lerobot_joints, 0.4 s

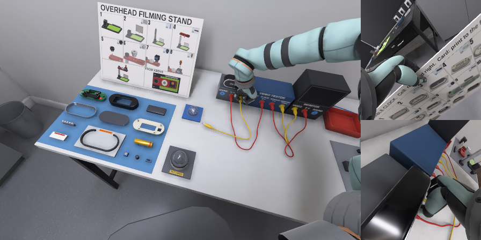R joints 105 66 -125 89 -107 81 -38, 515 -386 832, 23 15 -96, -53 -81 -25, 1, tips 13 29 89, 16 47 91, 5 38 53. L joints -67 16 48 106 56 -47 56, -129 632 766, 0 -1 -100, 0 -100 1, 0, tips 11 -38 104, 15 -47 104, 2 -47 105. Torso joints 206. Base. Head -14 46. Camera 153 -18 1317, 55 -17 -82, -24 -97 4
{"right_j1.pos": 105.4, "right_j2.pos": 65.6, "right_j3.pos": -125.2, "right_j4.pos": 89.3, "right_j5.pos": -106.5, "right_j6.pos": 81.3, "right_j7.pos": -38.2, "right_grip.pos": 1, "right_thumb_x.pos": 12.6, "right_thumb_y.pos": 29.4, "right_thumb_z.pos": 89.5, "right_index_x.pos": 16.0, "right_index_y.pos": 47.1, "right_index_z.pos": 91.2, "right_middle_x.pos": 5.4, "right_middle_y.pos": 38.1, "right_middle_z.pos": 53.2, "left_j1.pos": -66.7, "left_j2.pos": 15.6, "left_j3.pos": 47.5, "left_j4.pos": 106.4, "left_j5.pos": 55.6, "left_j6.pos": -46.8, "left_j7.pos": 55.5, "left_grip.pos": 0, "left_thumb_x.pos": 11.0, "left_thumb_y.pos": -37.8, "left_thumb_z.pos": 103.7, "left_index_x.pos": 15.3, "left_index_y.pos": -47.4, "left_index_z.pos": 104.5, "left_middle_x.pos": 1.9, "left_middle_y.pos": -47.5, "left_middle_z.pos": 105.2, "t1.pos": 206.4, "forward.pos": 0.0, "left.pos": 0.0, "turn_left.pos": 0.0, "pan.pos": -14.3, "tilt.pos": 45.7}

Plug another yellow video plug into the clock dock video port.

{"right_j1.pos": 104.8, "right_j2.pos": 64.9, "right_j3.pos": -124.9, "right_j4.pos": 86.9, "right_j5.pos": -105.9, "right_j6.pos": 81.3, "right_j7.pos": -39.8, "right_grip.pos": 0, "right_thumb_x.pos": 17.2, "right_thumb_y.pos": 42.5, "right_thumb_z.pos": 82.7, "right_index_x.pos": 18.4, "right_index_y.pos": 33.9, "right_index_z.pos": 82.4, "right_middle_x.pos": 5.5, "right_middle_y.pos": 37.6, "right_middle_z.pos": 52.7, "left_j1.pos": -66.8, "left_j2.pos": 15.5, "left_j3.pos": 47.6, "left_j4.pos": 106.8, "left_j5.pos": 55.4, "left_j6.pos": -47.1, "left_j7.pos": 55.9, "left_grip.pos": 0, "left_thumb_x.pos": 14.2, "left_thumb_y.pos": -63.9, "left_thumb_z.pos": 89.6, "left_index_x.pos": 16.6, "left_index_y.pos": -28.7, "left_index_z.pos": 95.0, "left_middle_x.pos": 3.4, "left_middle_y.pos": -38.2, "left_middle_z.pos": 100.7, "t1.pos": 206.5, "forward.pos": 0.0, "left.pos": 0.0, "turn_left.pos": 0.0, "pan.pos": -14.3, "tilt.pos": 45.7}
